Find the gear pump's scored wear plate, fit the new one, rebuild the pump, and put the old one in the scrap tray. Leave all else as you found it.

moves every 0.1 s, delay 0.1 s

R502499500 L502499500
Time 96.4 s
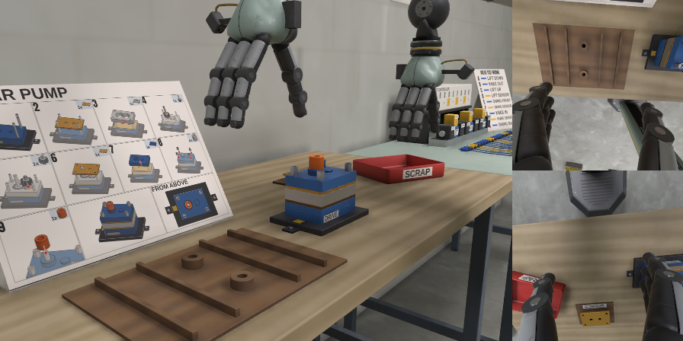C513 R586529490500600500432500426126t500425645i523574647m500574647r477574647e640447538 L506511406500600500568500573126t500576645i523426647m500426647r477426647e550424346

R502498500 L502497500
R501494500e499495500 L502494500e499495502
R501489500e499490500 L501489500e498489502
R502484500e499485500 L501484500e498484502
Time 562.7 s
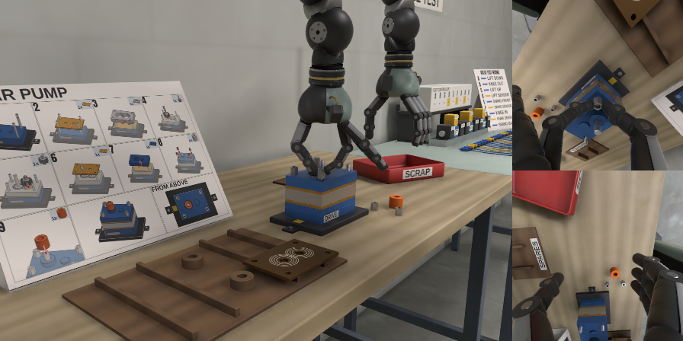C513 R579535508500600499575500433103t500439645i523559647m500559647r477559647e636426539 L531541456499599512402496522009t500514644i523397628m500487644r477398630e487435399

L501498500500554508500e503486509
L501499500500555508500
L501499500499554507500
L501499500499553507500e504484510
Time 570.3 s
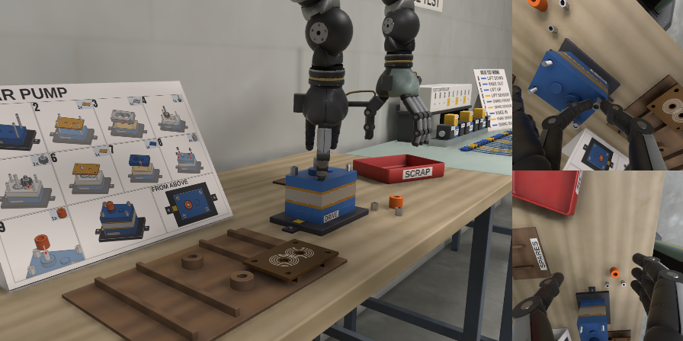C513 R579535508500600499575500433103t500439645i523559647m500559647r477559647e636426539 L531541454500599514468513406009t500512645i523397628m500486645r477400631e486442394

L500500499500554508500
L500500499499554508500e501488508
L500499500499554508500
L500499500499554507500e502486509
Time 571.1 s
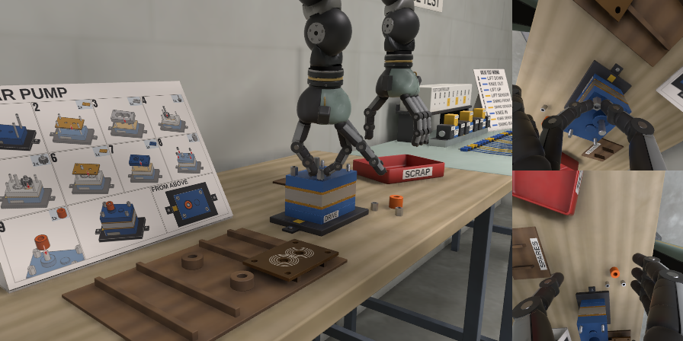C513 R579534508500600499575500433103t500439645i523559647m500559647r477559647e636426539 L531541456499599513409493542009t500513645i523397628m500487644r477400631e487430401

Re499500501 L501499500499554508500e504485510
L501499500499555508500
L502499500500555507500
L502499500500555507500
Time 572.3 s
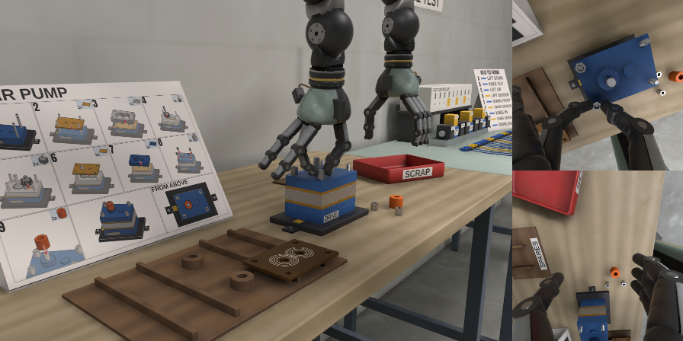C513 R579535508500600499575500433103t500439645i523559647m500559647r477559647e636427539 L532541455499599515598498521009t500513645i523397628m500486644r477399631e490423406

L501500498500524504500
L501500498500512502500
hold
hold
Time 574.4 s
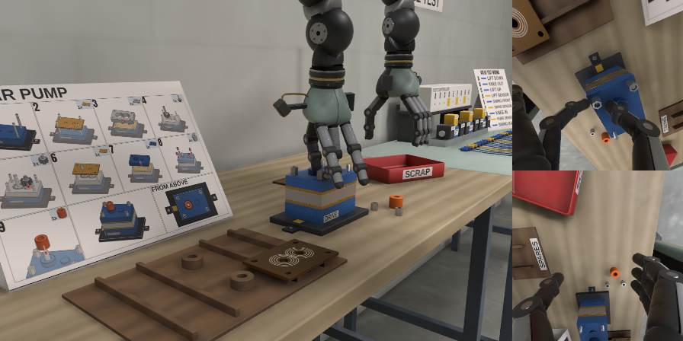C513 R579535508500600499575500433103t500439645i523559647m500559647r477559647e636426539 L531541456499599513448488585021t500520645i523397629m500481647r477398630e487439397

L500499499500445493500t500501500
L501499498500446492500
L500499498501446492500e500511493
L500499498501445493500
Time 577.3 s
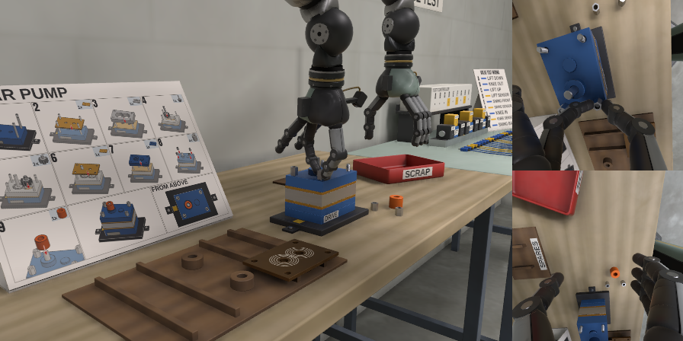C513 R579535508500600499575500433103t500439645i523559647m500559647r477559647e636426539 L532541454499599514550512414009t500513645i523397628m500487645r477397628e488451391

L500499499
hold
L500499499501501500500
L500499499501508501500
L501499499500518502500
L501498499500534505500
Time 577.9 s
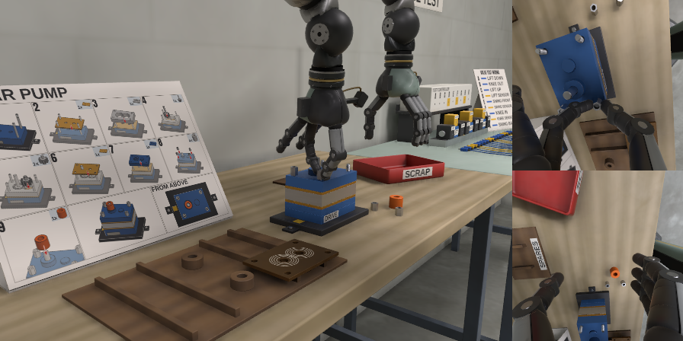C513 R579534508500600499575500433103t500439645i523559647m500559647r477559647e636426539 L531541454500599514542513410009t500513645i523397628m500487645r477397628e487451391

L500498498500547507500e498489504
L500498499500552507500
L500498499500554508500
L500498499500553508500e499486507
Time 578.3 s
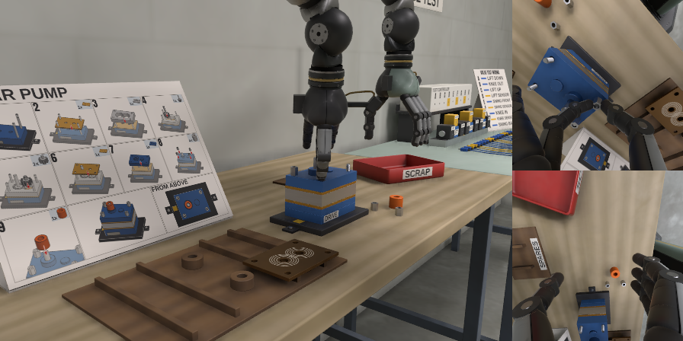C513 R579535508500600499575500433103t500439645i523559647m500559647r477559647e636427539 L531541454500599514482514403009t500513645i523397628m500487645r477397628e487447392

L500498500499553508500
L500498500499553508500
L501499500500554507500
L501499500500554507500e500485507
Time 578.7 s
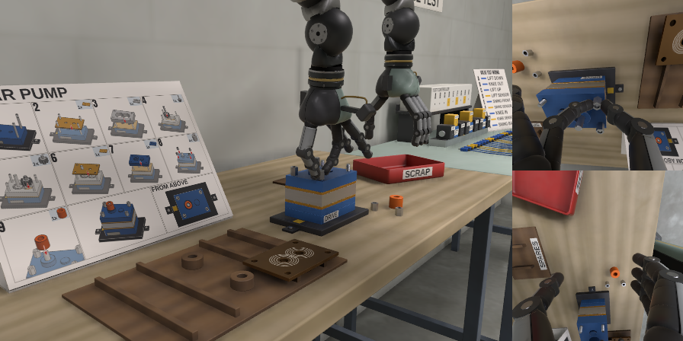C513 R579535508500600499575500433103t500439645i523559647m500559647r477559647e636427539 L530541455499599513411505456009t500513645i523397628m500487645r477397628e486441395

L501499500500553508500
L501499500499554508500
L501498500499553508500
L501499500500552507500e502485508
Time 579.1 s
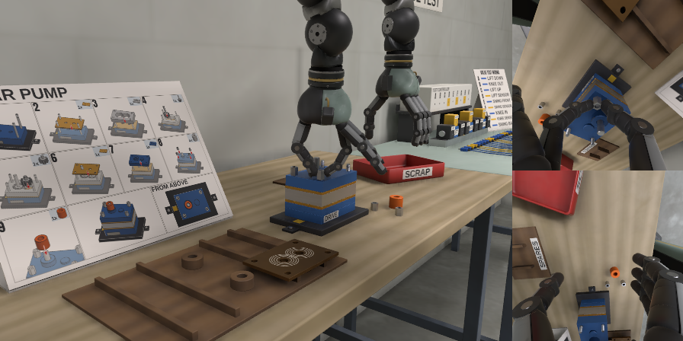C513 R579534508500600499575500433103t500439645i523559647m500559647r477559647e636426539 L531541456499599513404495526009t500513645i523397628m500487645r477397628e487436398

L501499499500554507500
L502499499500553508500
L502499499500553508500
L502499500500554508500e505485510
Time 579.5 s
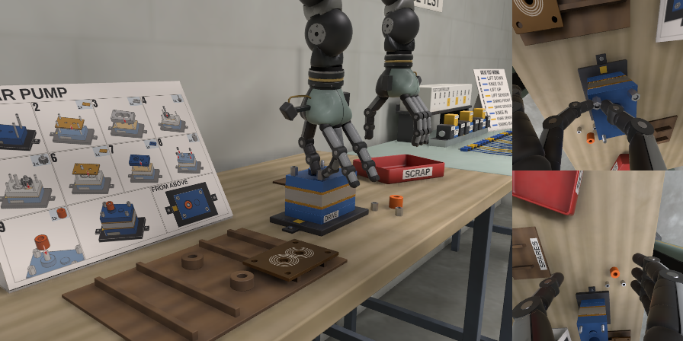C513 R579535508500600499575500433103t500439645i523559647m500559647r477559647e636426539 L531541456498599514462486592009t500513645i523397628m500487645r477397628e488429402

L502499500500554508500
L502499499499553508500
L502499499499553507500e502495504
L502499499500553507500
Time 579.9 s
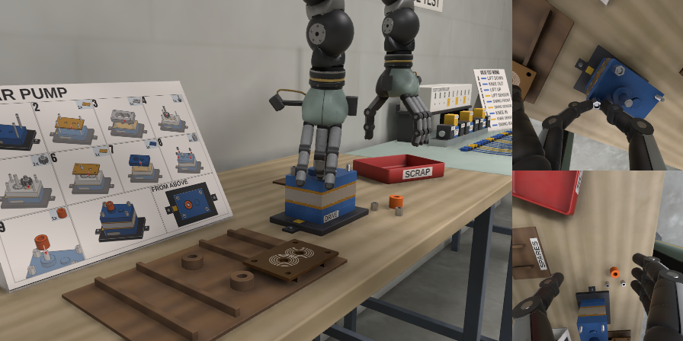C513 R579535508500600499575500433103t500439645i523559647m500559647r477559647e636427539 L532541456498599514543488590009t500513645i523397628m500486645r477397628e490423406

L502499498500554507500e499501499
L502499498500553508500e499501498
L501499498500551507500
L501500498500539506500e498504499
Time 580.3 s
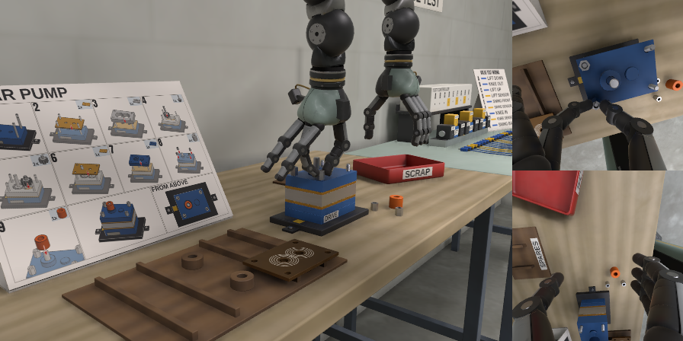C513 R579534508500600499575500433103t500439645i523559647m500559647r477559647e636426539 L533541455499599515595497530009t500512645i523397628m500486645r477397628e490422406

L501499499500524504500
L501499499500511501500
hold
L501499499500500500500
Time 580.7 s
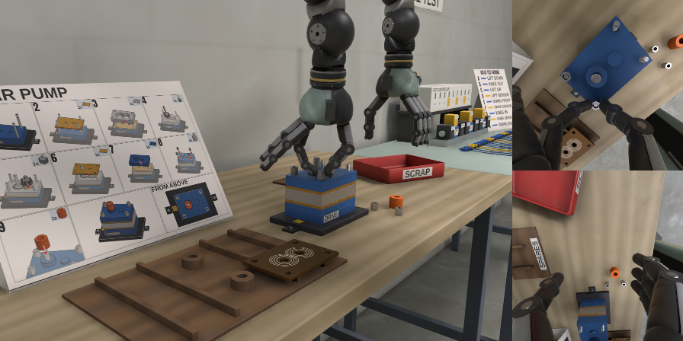C513 R579534508500600499575500433103t500439645i523559647m500559647r477559647e636426539 L533541455499599515600501499009t500511645i523397628m500485645r477397628e490423406

hold
Lt500501500m500508497
Lm500503499
L501499498m500499500
L501499498500499500500
L501499498500498500500t500501500m500499500
L501500499500494499500
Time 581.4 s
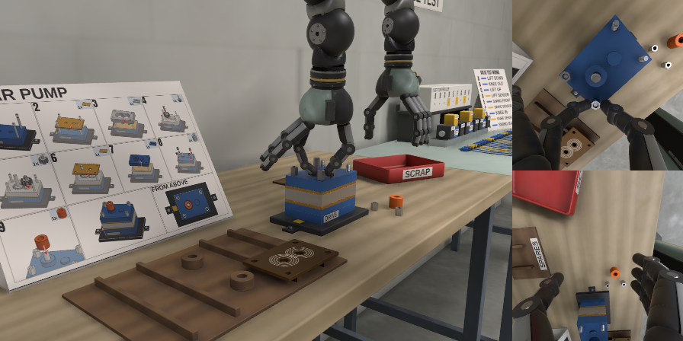C513 R579535508500600499575500433103t500439645i523559647m500559647r477559647e636426539 L533541455499599515600501500012t500513645i523397628m500483646r477397628e490423406

L500500499500487498500t500503500m500498500
L500499499500470496500t500503500m500497500
L500499499501453494500t500503500
L499499499501446493500t500503500
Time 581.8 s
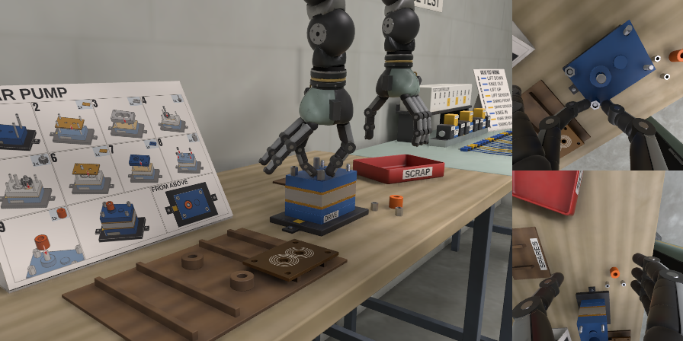C513 R579535508500600499575500433103t500439645i523559647m500559647r477559647e636426539 L533541455499599515594496533017t500515645i523397628m500481646r477397628e488427403

L500499499501445492500t500505500
L500500500501445492500i500501501r500500501
L500500500501445492500m500501501e499514494
L500499499501444492500
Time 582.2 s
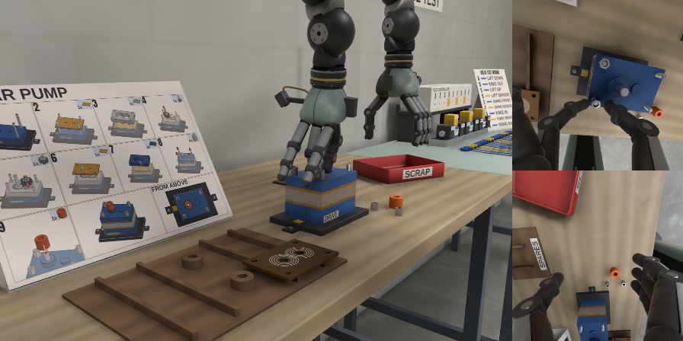C513 R579535508500600499575500433103t500439645i523559647m500559647r477559647e636427539 L533541456498599515537487592022t500520645i523397628m500480646r477396628e487434399

L499499499500445492500
L499500499500444492500m500501500
L499500499501446493500e500512495
L500500498501446493500
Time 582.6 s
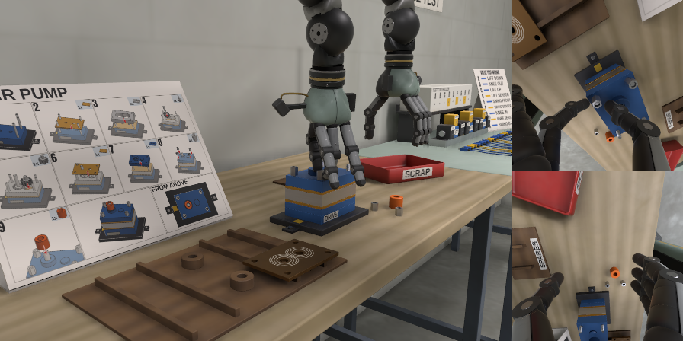C513 R579535508500600499575500433103t500439645i523559647m500559647r477559647e636427539 L532541456498599514455487588022t500520645i523397629m500481647r477398630e487440396

L501500498501444492500
L500499498501444492500
L500499498500444492500e501511495
L500500498500445492500
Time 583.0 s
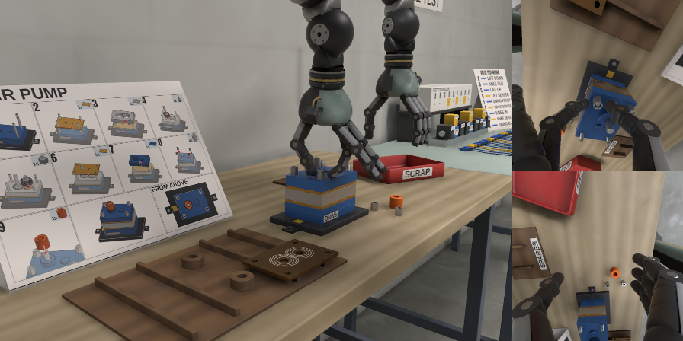C513 R579534508500600499575500433103t500439645i523559647m500559647r477559647e636426539 L531541456499599513403495524022t500520645i523397629m500481647r477399630e487446393

L501500499501445492500
L501499498501445492500e501508496
L500497498501444492500e499497500
L500495499501445492500e499495501
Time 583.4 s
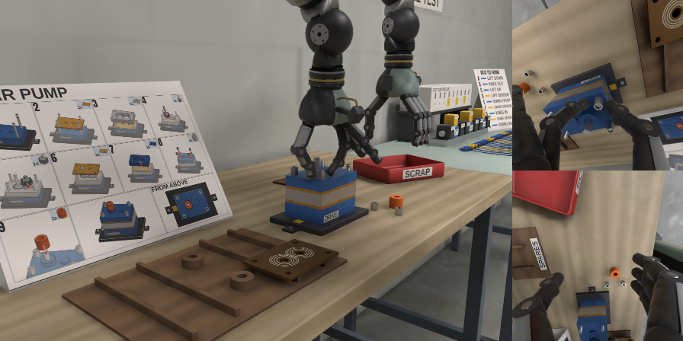C513 R579535508500600499575500433103t500439645i523559647m500559647r477559647e636427539 L531541455500599513412506452022t500520645i523397629m500481647r477399630e487449391

L501494498500446492500e499492503
L501496498500445492500e499496501
L501498499501445492500e500499500
L501502498501445492500e500501499
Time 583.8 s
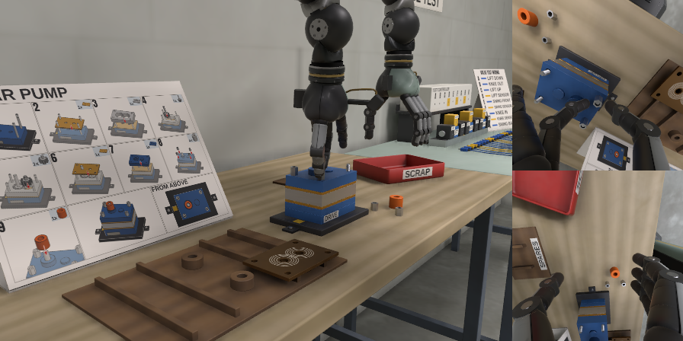C513 R579535508500600499575500433103t500439645i523559647m500559647r477559647e636427539 L531540454500599514488514402022t500520645i523397629m500481647r477399630e487447392

L500504499501448493500
L501504499500463495500
L501502498500479497500
L501500499501491499500
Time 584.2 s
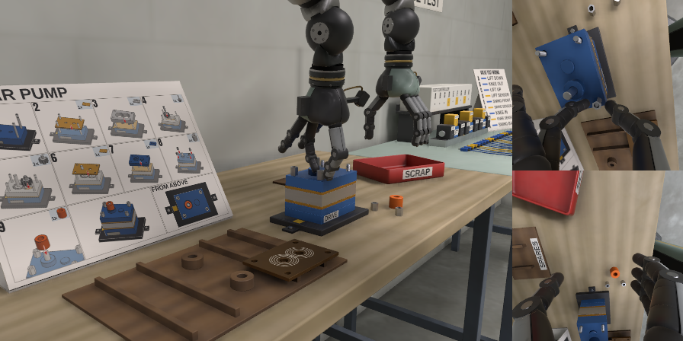C513 R579535508500600499575500433103t500439645i523559647m500559647r477559647e636426539 L532541454500599514552512416022t500520645i523397629m500481647r477399630e487450391

hold
hold
Lt500493500i500499499m500505501r500497497
Lm500510497
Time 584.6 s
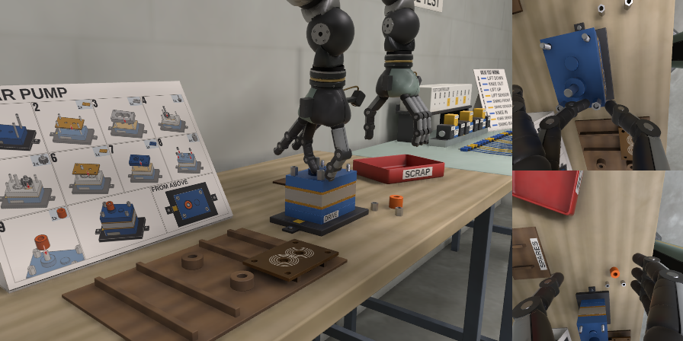C513 R579535508500600499575500433103t500439645i523559647m500559647r477559647e636426539 L532541454499599515556513418020t500519645i523397629m500482647r477398630e487450391

Lm500510497r500497497
Lm500510497r500497497
Lm500510496
Lt500497500
Lt500496499r500497497
Lt500495499
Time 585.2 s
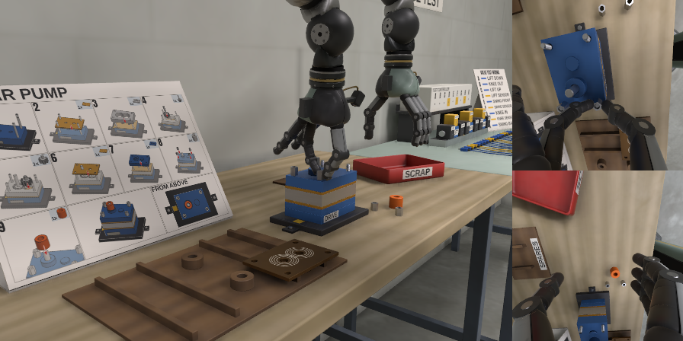C513 R579535508500600499575500433103t500439645i523559647m500559647r477559647e636426539 L532541454499599515556513418009t500513645i523397628m500486646r477397629e487450391

Lt500494498
Lt500494498r500497497
Lt500494497
L501499498
L501499498500502500500
L500499499499509501500e499495503
L500500499499519503500
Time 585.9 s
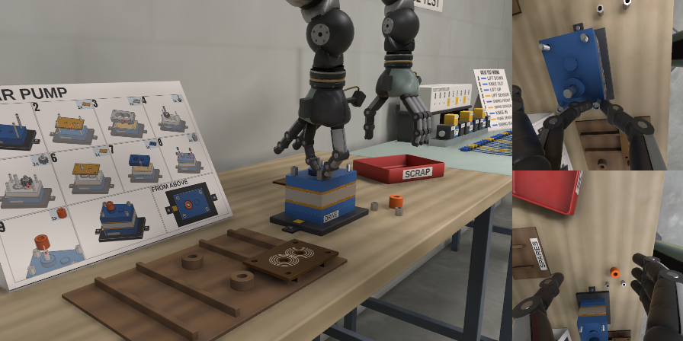C513 R579535508500600499575500433103t500439645i523559647m500559647r477559647e636426539 L532541454500599514551512415009t500512645i523397628m500486646r477397628e487449391

L500500499500535505500
L500499499500549507500e498487505
L500499499499554507500
L500499500499554507500
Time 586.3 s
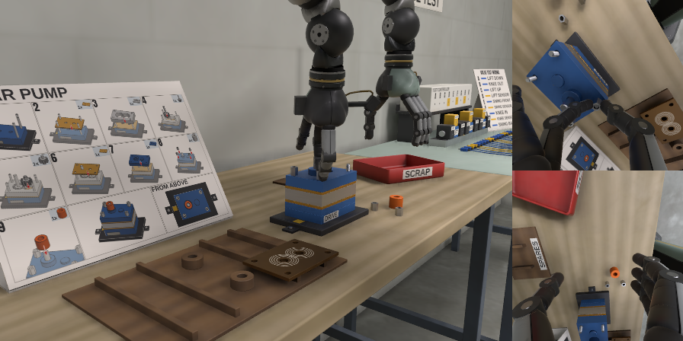C513 R579534508500600499575500433103t500439645i523559647m500559647r477559647e636427539 L531542454500599513487513402009t500513645i523397628m500486646r477397628e487445394

L500499500500556508500
L500499500500555508500t500500501r500497497e499485507
L500499500500554508500
L500499500500556508500
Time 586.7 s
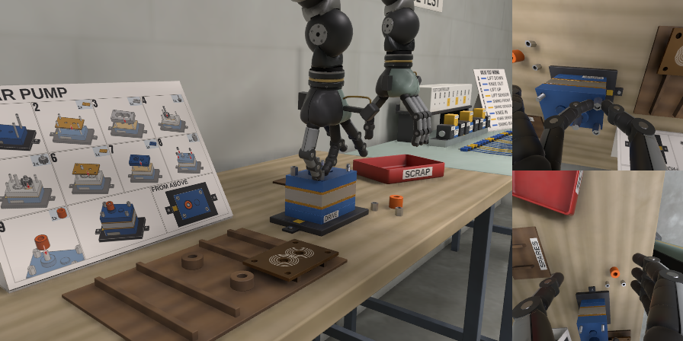C513 R579534508500600499575500433103t500439645i523559647m500559647r477559647e636427539 L531541455499599513417507445010t500515646i523397628m500488645r477395627e487439397

L500499499499556508500t500496499e501486508
L500499500499556508500t500493498
L500499500500555507500t500491496e503485509
L500499500500555507500
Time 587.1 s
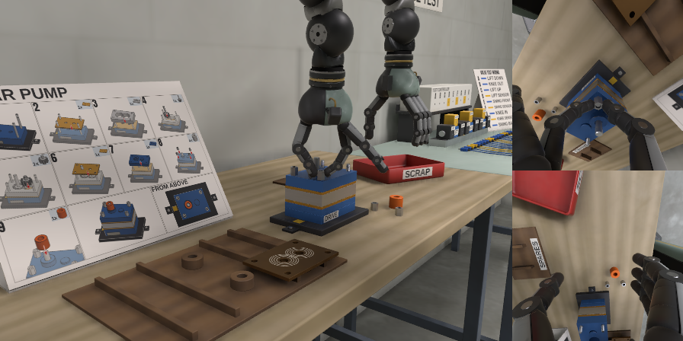C513 R579535508500600499575500433103t500439645i523559647m500559647r477559647e636427539 L531541456499599513403496525009t500515646i523397628m500488645r477395626e487433400

L501498500500556508500t500498498
L501498500500556508500t500497498e504483510
L501499500500554508500t500496498
L501499501500556508500t500493497
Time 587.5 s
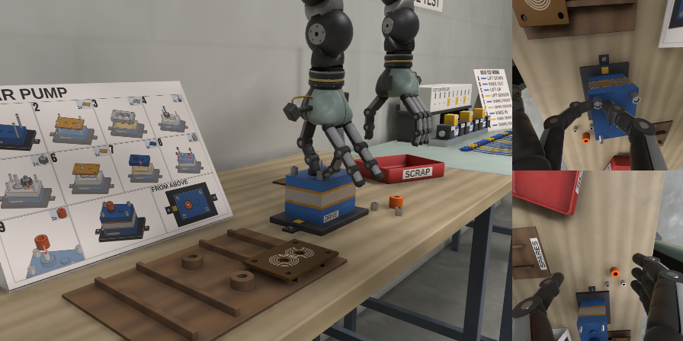C513 R579534508500600499575500433103t500439645i523559647m500559647r477559647e636427539 L531541456498599513455487589010t500515645i523397628m500488645r477395626e489426404

L501499500499556508500t500492497
Re498500500 L501499500499555508500t500491497e502496504
L502499500500556507500e499502500
L501500499500555507500e499501499
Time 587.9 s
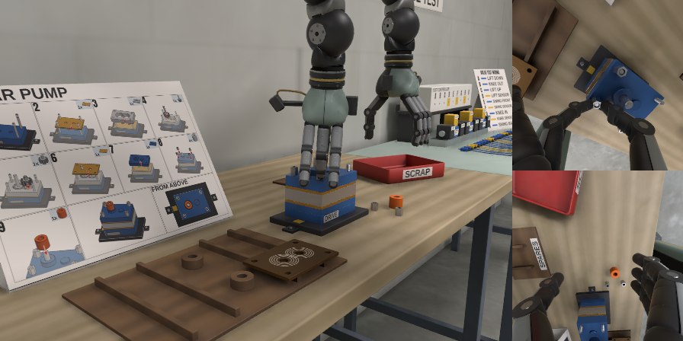C513 R579534508500600499575500433103t500439645i523559647m500559647r477559647e636426539 L532541456498599513529488595009t500513645i523397628m500486646r477395626e490423406

L501500499500555508500e499504499
L502500499500555508500e500502501
L502500499500555507500e499501500
L502500499500553507500e499501500
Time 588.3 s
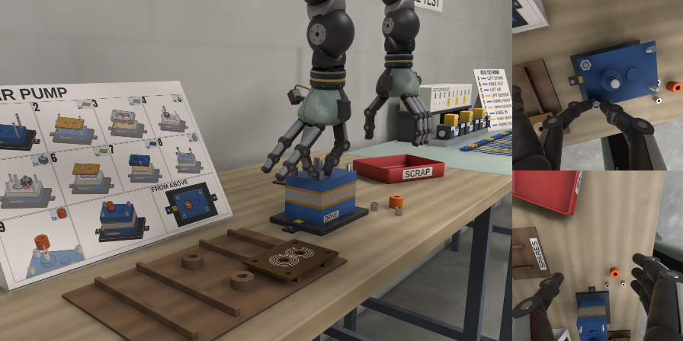C513 R579534508500600499575500433103t500439645i523559647m500559647r477559647e636426539 L533541455499599515595497531009t500512644i523397628m500485646r477395626e490423406

L501500499500540505500
L501500499500525503500
L501500500500512502500
L501500500t500502501
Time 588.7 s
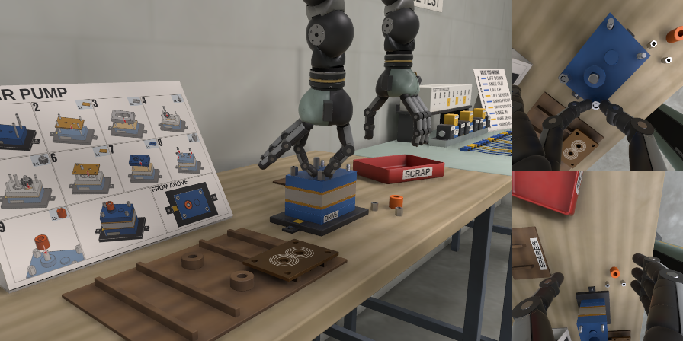C513 R579535508500600499575500433103t500439645i523559647m500559647r477559647e636426539 L533542455499599515599503489009t500512644i523397628m500485646r477395626e490422407

Lt500504501
Lt500505501
L502500500500502500500t500503501
L503499499500515502500t500500501
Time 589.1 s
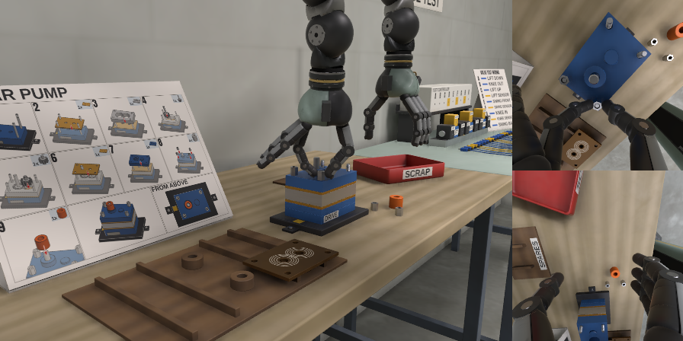C513 R579535508500600499575500433103t500439645i523559647m500559647r477559647e636426539 L532542455499599515599503488011t500516646i523397628m500487645r477395626e490422407

L503499499500526503500t500498500
L503499499500519502500t500496499
Lt500494498
L503499500500501500500t500491496
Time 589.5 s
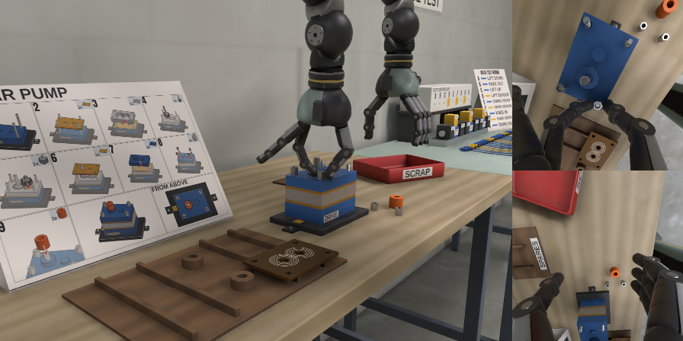C513 R579535508500600499575500433103t500439645i523559647m500559647r477559647e636426539 L532542454499599515593506463011t500515646i523397628m500487646r477395626e491420408

Lt500489495
Lt500488494
Rt500498500i500507499m500502500r500507499 Lt500488494
Rt500493501i500517497m500507501r500517497 L502499500t500488494
Rt500491501i500532490m500512500r500531490
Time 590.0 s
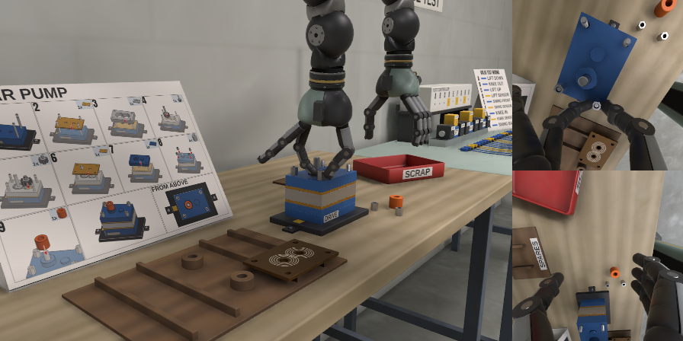C513 R579534508500600499575500433105t500438645i523563646m500561647r477563646e636426539 L532542454499599514592506462010t500513644i523397628m500485646r477395626e491420408

Rt500488500i500531487m500512500r500530487
Ri500522488r500522488
hold
Ri500507495
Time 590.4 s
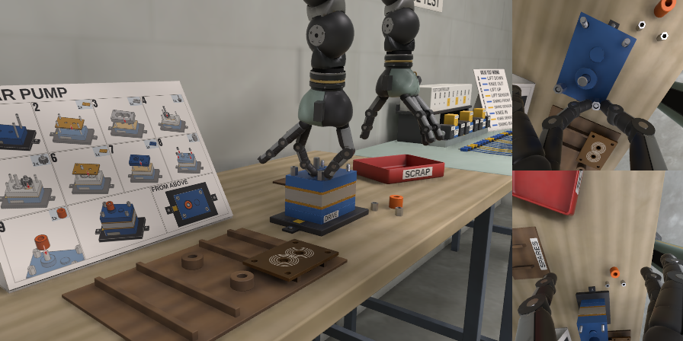C513 R579534508500600499575500433126t500426645i523597634m500574647r477596634e636426539 L532542454499599514592506462010t500512644i523397628m500485646r477395626e491420408

Ri500505496r500504497
Rt500501500m500498500r500504497 Lt500500501m500508498
Rt500505500m500494500 Lt500500501m500503499r500499500
Rt500508500m500492500 Lt500500499m500499500r500499500
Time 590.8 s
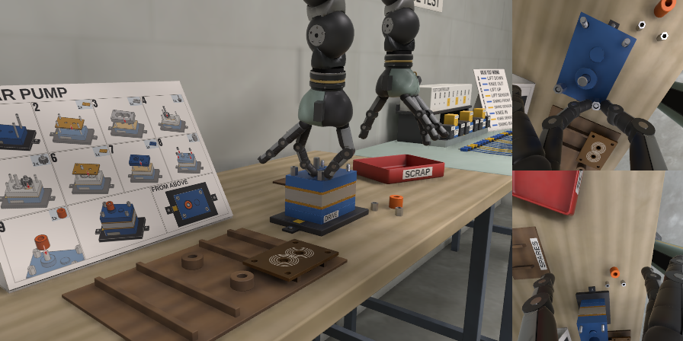C513 R579534508500600499575500433126t500425645i523601631m500573647r477601630e636426539 L532542454499599514592506462011t500514645i523397628m500485646r477395626e491420408

Rt500510499m500490499 Lt500499499
Rt500510499m500490499 Lt500500499m500499500
Rt500509499m500490499 Lt500501500r500501501
Rt500507500m500490500 Lt500503500m500497500
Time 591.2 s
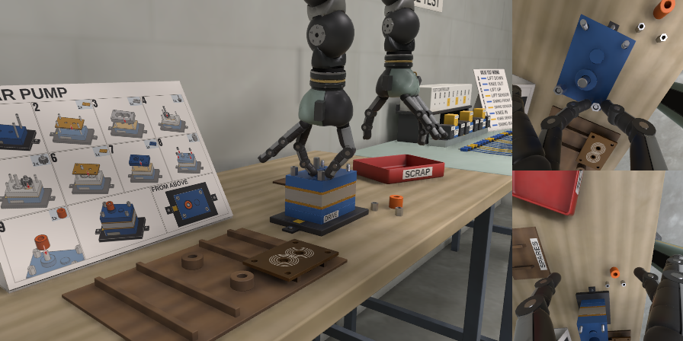C513 R579535508500600499575500433105t500437645i523600632m500560647r477602629e636426539 L533542455499599515593506463014t500514644i523397628m500483646r477394626e491420408

Rt500506500m500490500 Lt500504500
Rt500506500m500489500 Lt500504500
Rt500507500m500489500 Lt500505500r500501501
Rt500508500m500489500 Li500501501
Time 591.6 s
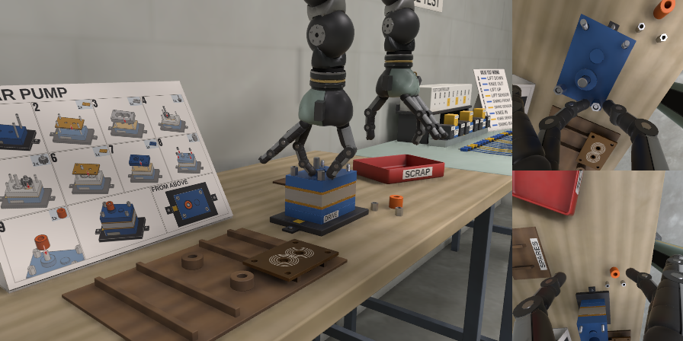C513 R579535508500600499575500433085t500444645i523600632m500547646r477602629e636426539 L533542455499599515593506463020t500518645i523397628m500480646r477395627e491420408

Rt500509500m500488500 Lt500503500r500501501
Rt500509500m500488500 Lr500501501
Rt500509500m500488500
Rt500509500m500488500
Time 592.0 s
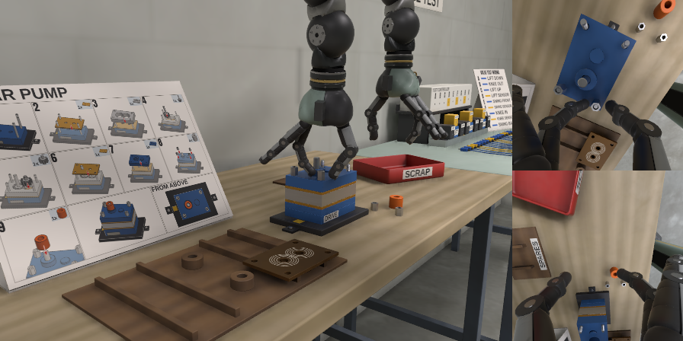C513 R579535508500600499575500433062t500453645i523600632m500533647r477602629e636426539 L533542455499599514593506463023t500521645i523397629m500480646r477397628e491420408

Rt500509500m500489500
Rt500509500m500495500
Rt500510500m500496500
Rt500511500
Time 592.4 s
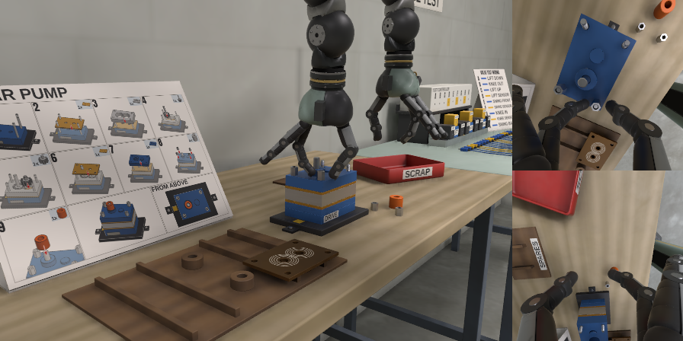C513 R579535508500600499575500433042t500463645i523600632m500522647r477602629e636426539 L533542455499599515593506463024t500521645i523397629m500480646r477397629e491420408

Rt500512500m500498500
Rt500503499m500495499
Rt500512496i500501499m500481493r500497503
Rt500503499i500503497m500501500r500501500
